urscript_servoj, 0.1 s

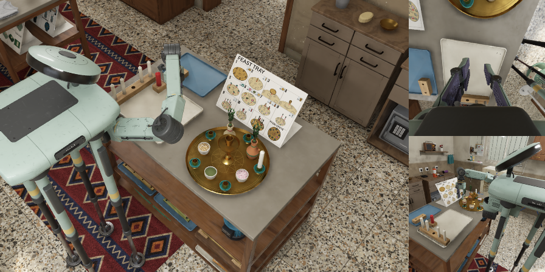R joints 80 114 -63 118 -56 101 -51, 573 -74 1038, 0 -1 -100, -99 -15 0, 31. Torso joints 620. Base. Camera -315 -1086 2377, 46 43 -78, 69 -73 1
servoj([1.3897, 1.9907, -1.0920, 2.0604, -0.9746, 1.7576, -0.8914])
rq_move(189)
set_torso([0.620])
set_base([0.000, 0.000, 0.0000])

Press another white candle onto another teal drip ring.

servoj([1.2370, 2.0002, -1.0993, 2.0597, -0.9655, 1.7397, -0.7411])
